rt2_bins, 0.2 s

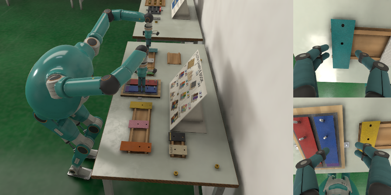R 497 -4 931, 1 0 -100, 12 -99 0, 64, tips 0 -41 145, 12 40 146, -12 40 146. L 425 558 890, 0 0 -100, 13 -99 0, 66, tips 0 42 145, 12 -41 147, -12 -41 147. Base. Camera 733 -1142 1813, -14 76 -64, 98 19 1

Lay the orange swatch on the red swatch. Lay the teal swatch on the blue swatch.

0 132 99 129 128 128 128 123 128 128 128 128 128 128 128 128 128 128 128 128 128 128 128 122 128 128 128 128 128 128 128 128 128 128 128 128
